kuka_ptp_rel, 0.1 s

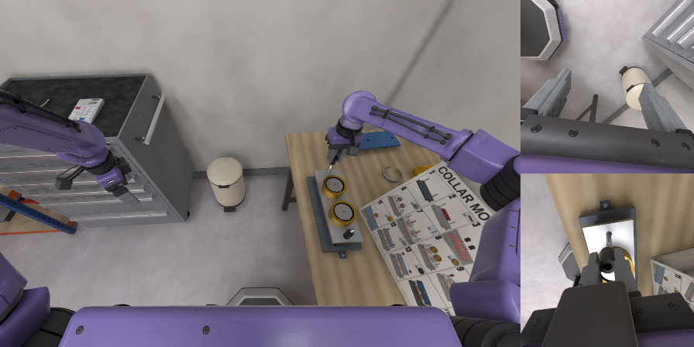R joints 94 47 77 85 -57 -97 62, 568 -256 974, 0 0 -100, 9 -100 0, 21. L joints 149 13 -19 112 8 -40 -67, 436 400 982, 0 0 -100, 83 56 0, 92. Torso joints 809. Base. Head 0 55. Camera 123 0 1514, 57 0 -82, 0 -100 0

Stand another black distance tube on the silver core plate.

R: PTP_REL {A1 0.00, A2 0.10, A3 -0.03, A4 -0.05, A5 -0.01, A6 0.03, A7 -0.17}
R: GRIP(0.0)
